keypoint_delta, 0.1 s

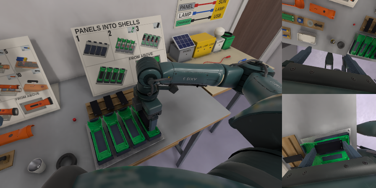R 18 425 292, 0 100 0, 44 0 -90, 85. L -344 231 126, 0 100 0, 90 0 44, 110. Base. Head -26 46. Camera 476, 0 72 70, 100 0 0

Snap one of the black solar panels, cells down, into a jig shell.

R500504501503500493497500507 B500500500 E500500
